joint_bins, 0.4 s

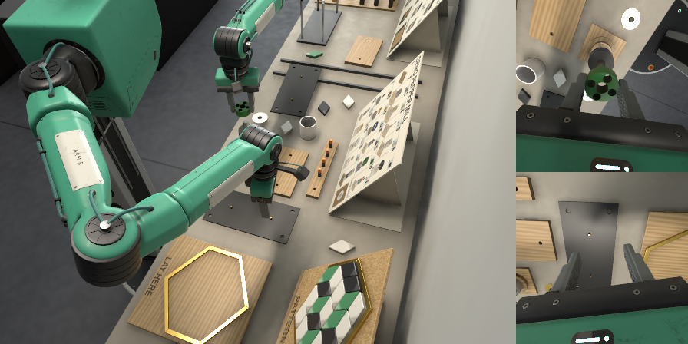R joints 83 55 -100 117 -101 78 -117, 499 -255 129, 0 0 -100, 0 -100 0, 60. L joints 78 22 -87 125 80 -95 16, 389 15 193, 0 0 -100, -100 -7 0, 43. Torso joints 773. Base. Camera 661 -842 975, -18 62 -77, 98 17 -10

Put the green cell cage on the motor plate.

128 128 128 128 128 128 128 139 122 129 122 125 119 132 125 77 128 128 128 128
